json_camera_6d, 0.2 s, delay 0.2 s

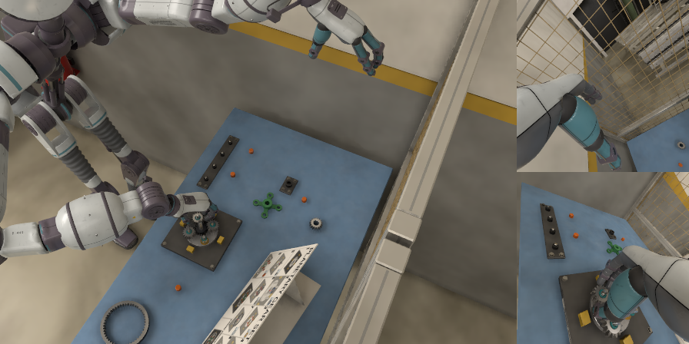R -199 149 1583, 2 54 84, 94 -30 17, 39, tips 22 25 153, 34 84 155, 9 85 155. L 194 -260 1107, 16 45 88, -90 -30 32, 119, tips 21 14 152, 30 -130 154, 6 -130 154. Camera 1458, -1 -54 -84
{"right": {"position": [-0.199, 0.149, 1.583], "rotation": [-0.347, -0.787, 0.510, 0.938, -0.301, 0.174], "gripper": 0.039, "thumb": [0.022, 0.025, 0.153], "index": [0.034, 0.084, 0.155], "middle": [0.009, 0.085, 0.155]}, "left": {"position": [0.194, -0.260, 1.107], "rotation": [-0.406, 0.842, -0.354, -0.899, -0.299, 0.321], "gripper": 0.119, "thumb": [0.021, 0.014, 0.152], "index": [0.030, -0.130, 0.154], "middle": [0.006, -0.130, 0.154]}}

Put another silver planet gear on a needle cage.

{"right": {"position": [-0.200, 0.133, 1.558], "rotation": [-0.347, -0.787, 0.510, 0.938, -0.300, 0.174], "gripper": 0.048, "thumb": [0.022, 0.024, 0.153], "index": [0.034, 0.091, 0.154], "middle": [0.009, 0.092, 0.154]}, "left": {"position": [0.194, -0.260, 1.107], "rotation": [-0.406, 0.842, -0.354, -0.899, -0.299, 0.321], "gripper": 0.119, "thumb": [0.021, 0.014, 0.152], "index": [0.030, -0.130, 0.154], "middle": [0.006, -0.130, 0.154]}}
